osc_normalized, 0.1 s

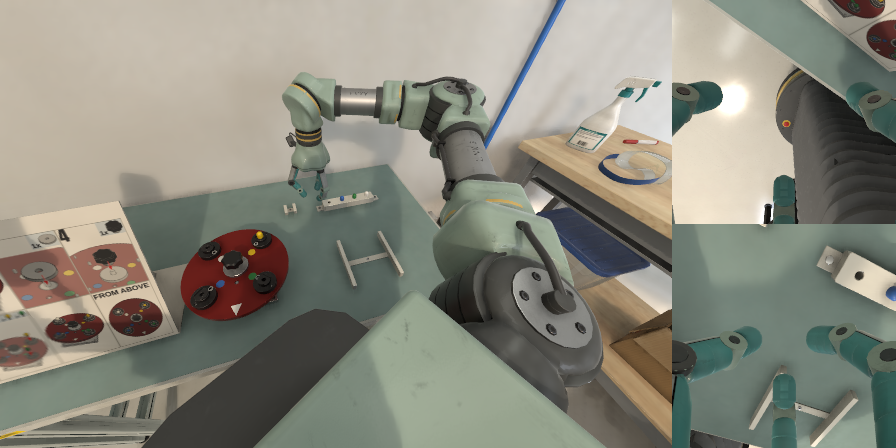R 499 -330 132, 0 1 -100, -51 -86 -1, 37, tips 0 -26 146, 23 13 147, -23 13 146. L 426 300 240, 0 0 -100, 64 -77 0, 94, tips 0 55 147, 48 -27 147, -48 -27 146. Base. Camera 86 -53 532, 51 -45 -73, -66 -75 0

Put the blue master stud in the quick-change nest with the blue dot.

[0.019, -0.144, -0.032, 0.001, 0.003, -0.059, 0.48, 0.000, 0.000, 0.000, 0.000, 0.000, 0.000, 0.000, 0.000, 0.000, 0.000, 0.000, 0.000, 0.000, 0.000, 0.000, -0.33, 0.000, 0.000, 0.000, 0.000, 0.000, 0.000, 0.000, 0.000, 0.000, 0.000, 0.000, 0.000]
